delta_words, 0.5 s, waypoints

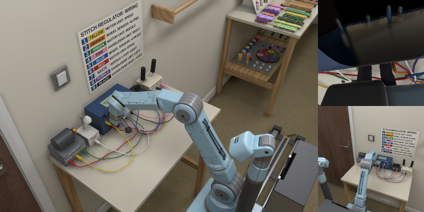R -217 1037 988, -18 98 13, 59 0 81, 12. Base. Camera 1939, 0 67 74, 100 1 0

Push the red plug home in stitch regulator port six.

R left 2 down 12 away 2 B500500500
